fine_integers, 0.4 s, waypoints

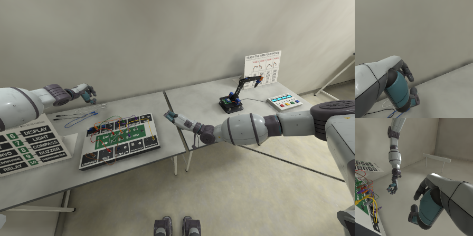R 581 55 201, 65 68 -33, -13 53 84, 6, tips 24 39 133, 26 77 135, 9 54 93. L 759 570 189, 30 -15 -94, -92 -32 -24, 9, tips 24 -37 133, 26 -79 135, 9 -54 93. Base. Head 0 51. Camera 133 0 740, 63 0 -78, 0 -100 0
58126,5515,20050,3028,21096,12288,618,2419,3906,13325,2633,7714,13543,882,5414,9265,75861,57020,18942,-24493,17948,-5203,914,2390,-3699,13330,2629,-7890,13533,885,-5417,9287,0,0,0,2,8880

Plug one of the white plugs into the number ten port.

58143,5518,20058,3020,21097,12298,636,2411,3913,13323,2633,7704,13545,882,5399,9247,82963,64867,14261,-27518,15759,-3014,885,2400,-3692,13323,2630,-7895,13528,885,-5418,9298,0,1,-1,-14,8850
